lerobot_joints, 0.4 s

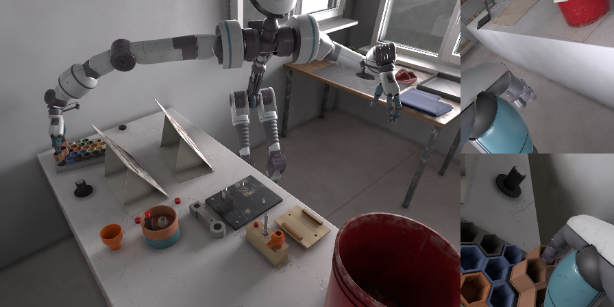R joints 39 94 -118 38 64 63 53, 95 -1098 96, -1 -19 -98, 100 -4 0, 47, tips 21 13 153, 22 104 155, 9 56 78. L joints 9 61 36 139 62 -88 28, 490 436 317, 0 0 -100, -100 0 0, 119, tips 21 14 152, 30 -130 154, 6 -130 154. Torso joints 434. Base. Camera 1618 -494 1028, -79 15 -59, 21 98 -2
{"right_j1.pos": 38.6, "right_j2.pos": 93.6, "right_j3.pos": -118.1, "right_j4.pos": 38.3, "right_j5.pos": 64.1, "right_j6.pos": 62.8, "right_j7.pos": 52.7, "right_grip.pos": 39, "right_thumb_x.pos": 21.4, "right_thumb_y.pos": 13.1, "right_thumb_z.pos": 153.3, "right_index_x.pos": 21.9, "right_index_y.pos": 104.2, "right_index_z.pos": 154.6, "right_middle_x.pos": 8.9, "right_middle_y.pos": 56.1, "right_middle_z.pos": 78.2, "left_j1.pos": 9.0, "left_j2.pos": 60.9, "left_j3.pos": 36.0, "left_j4.pos": 139.3, "left_j5.pos": 62.3, "left_j6.pos": -87.9, "left_j7.pos": 28.4, "left_grip.pos": 100, "left_thumb_x.pos": 21.4, "left_thumb_y.pos": 13.5, "left_thumb_z.pos": 151.9, "left_index_x.pos": 29.9, "left_index_y.pos": -129.6, "left_index_z.pos": 153.6, "left_middle_x.pos": 5.8, "left_middle_y.pos": -130.1, "left_middle_z.pos": 154.5, "t1.pos": 434.4, "forward.pos": 0.0, "left.pos": 0.0, "turn_left.pos": 0.0}

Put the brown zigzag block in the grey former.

{"right_j1.pos": 37.7, "right_j2.pos": 91.7, "right_j3.pos": -119.6, "right_j4.pos": 36.3, "right_j5.pos": 66.6, "right_j6.pos": 64.2, "right_j7.pos": 52.6, "right_grip.pos": 27, "right_thumb_x.pos": 23.2, "right_thumb_y.pos": 43.2, "right_thumb_z.pos": 149.3, "right_index_x.pos": 24.8, "right_index_y.pos": 74.4, "right_index_z.pos": 150.6, "right_middle_x.pos": 8.9, "right_middle_y.pos": 56.1, "right_middle_z.pos": 78.1, "left_j1.pos": 9.0, "left_j2.pos": 60.9, "left_j3.pos": 36.0, "left_j4.pos": 139.2, "left_j5.pos": 62.3, "left_j6.pos": -87.9, "left_j7.pos": 28.4, "left_grip.pos": 100, "left_thumb_x.pos": 21.4, "left_thumb_y.pos": 13.5, "left_thumb_z.pos": 151.9, "left_index_x.pos": 29.9, "left_index_y.pos": -129.6, "left_index_z.pos": 153.6, "left_middle_x.pos": 5.7, "left_middle_y.pos": -130.1, "left_middle_z.pos": 154.5, "t1.pos": 434.5, "forward.pos": 0.1, "left.pos": 0.1, "turn_left.pos": 0.0}
